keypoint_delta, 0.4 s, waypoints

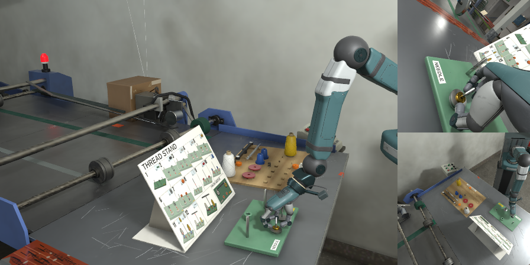R 231 726 1177, -9 100 -2, -96 -9 -25, 15, tips 17 26 106, 17 68 109, 7 44 66. Base. Camera 757, -1 32 95, 100 2 0

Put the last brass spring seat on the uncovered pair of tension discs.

R501478501505501500496500498t500499500i500501499m500500508
